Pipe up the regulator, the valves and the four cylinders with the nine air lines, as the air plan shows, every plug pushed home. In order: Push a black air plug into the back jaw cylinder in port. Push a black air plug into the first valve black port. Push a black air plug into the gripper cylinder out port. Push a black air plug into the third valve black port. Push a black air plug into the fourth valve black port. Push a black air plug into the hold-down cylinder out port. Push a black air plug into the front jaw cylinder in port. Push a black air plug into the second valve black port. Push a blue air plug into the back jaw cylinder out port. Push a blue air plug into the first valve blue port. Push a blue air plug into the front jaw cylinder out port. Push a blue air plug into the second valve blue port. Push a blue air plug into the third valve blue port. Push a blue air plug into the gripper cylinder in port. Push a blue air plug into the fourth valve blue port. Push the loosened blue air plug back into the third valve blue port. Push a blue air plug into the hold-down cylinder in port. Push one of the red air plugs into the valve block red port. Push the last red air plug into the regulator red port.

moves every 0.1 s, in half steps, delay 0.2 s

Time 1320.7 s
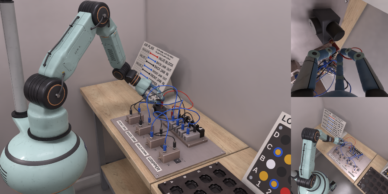C526 R518662583579559485561421508011t500480647i508507648m492506648e447549557

Rt500499497i492488494
Rt500500498i493488494
Rt500502499i493489495
Rt500505501i495491497
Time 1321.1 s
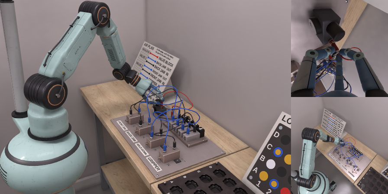C526 R518662583579559485561421508010t500478645i506503646m491504647e447549557

hold
Rt500503502i502504501
Rt500503502i503505501
Ri504506501
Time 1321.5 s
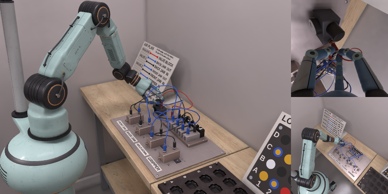C526 R518662583579559485561421508009t500479646i506502647m491505648e447549557

Ri503504500
Rt500500499i500499499
Rt500498497i498497499
Rt500496496
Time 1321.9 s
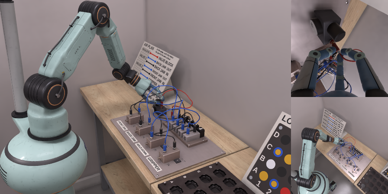C526 R518662583579560485561421508012t500481648i510508647m491507648e446549557

Ri498498500
Ri498498500
Rt500500501i497497499m501498499
Rt500501502i496496498
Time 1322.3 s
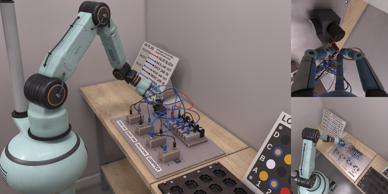C526 R518663583579559485561421508012t500477644i508505647m492506647e447549557

Rt500502502i495495498
Ri495495497
Rt500503501i495495497
R504500502t500505501
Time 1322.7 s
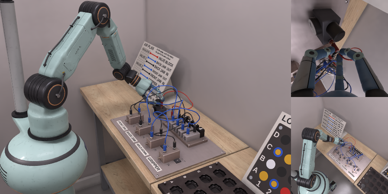C526 R518662583579559485561421508010t500478646i507504647m491505647e447549557

Rt500506501i495495496
R506502503t500507500
R508504503t500507498i496496496
Rt500506497i496496496
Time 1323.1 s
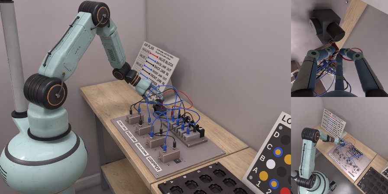C526 R518662583579560485561421508010t500479648i507504647m491505648e447549557

R510506501
hold
R508506499
hold
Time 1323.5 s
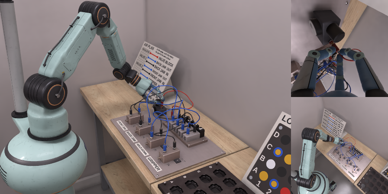C526 R518663583579560485561421508011t500481647i508505646m491507648e447549557

hold
hold
hold
R504502502t500498500i511506500m491503498
R502502502i513507500m489503497
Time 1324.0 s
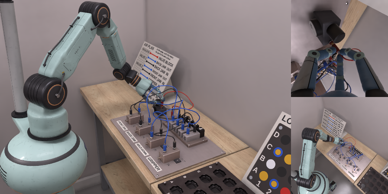C526 R518663583579560485561421508010t500481646i508505646m490508648e447549557

R498500502i514508500m489504497
R494498503t500498501i506504501m495502500
R494498501i500500501m500501501
hold
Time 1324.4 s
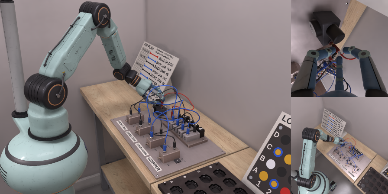C526 R518663584579559485561421508027t500480646i519511646m481510645e447549558

R502500500501500506500t500501500
R504500500504502514500
R504500500506502519500
R502502500507502523500
